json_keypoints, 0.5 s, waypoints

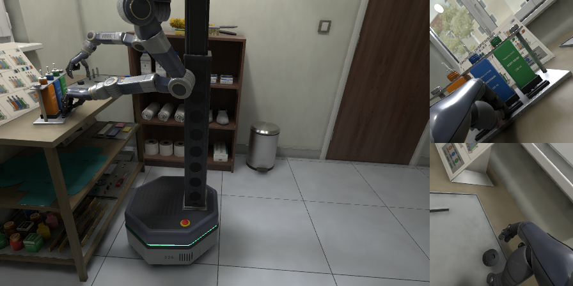R 593 -433 819, 0 0 -100, 87 50 0, 71, tips 15 5 124, 24 90 125, 6 93 125, -10 40 66, -21 39 60. L 438 51 790, 58 -2 -82, -82 2 -58, 0, tips 11 -48 121, 21 -48 125, 4 -53 127, -12 -47 121, -28 -49 110. Base. Camera -144 1173 1199, -5 -89 -45, -100 3 5
{"right": {"points": [593.9, -432.8, 938.7, 553.8, -455.3, 818.8, 632.8, -409.8, 818.6], "thumb": [14.7, 5.1, 124.0], "index": [23.6, 89.6, 125.3], "middle": [6.3, 93.1, 125.0], "ring": [-10.2, 40.0, 66.1], "little": [-21.5, 38.9, 59.6]}, "left": {"points": [369.5, 53.3, 887.9, 430.3, 51.1, 784.0, 446.7, 50.7, 795.6], "thumb": [11.4, -48.4, 121.4], "index": [21.1, -48.0, 124.9], "middle": [3.6, -53.2, 127.2], "ring": [-12.3, -46.7, 120.7], "little": [-28.0, -49.3, 109.5]}, "base": [0.0, 0.0, 0.000]}

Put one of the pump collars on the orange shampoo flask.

{"right": {"points": [595.8, -433.4, 904.7, 563.6, -451.7, 784.8, 627.3, -415.0, 784.6], "thumb": [15.2, 16.9, 124.0], "index": [23.6, 79.9, 125.3], "middle": [6.3, 81.9, 125.1], "ring": [-10.2, 40.1, 65.5], "little": [-21.2, 38.8, 59.3]}, "left": {"points": [369.2, 53.1, 884.9, 429.5, 51.0, 780.7, 445.9, 50.6, 792.1], "thumb": [15.5, -47.1, 122.3], "index": [20.9, -43.4, 123.7], "middle": [4.0, -46.9, 124.2], "ring": [-12.3, -46.7, 121.7], "little": [-28.0, -49.2, 109.5]}, "base": [-0.2, -0.5, 0.001]}
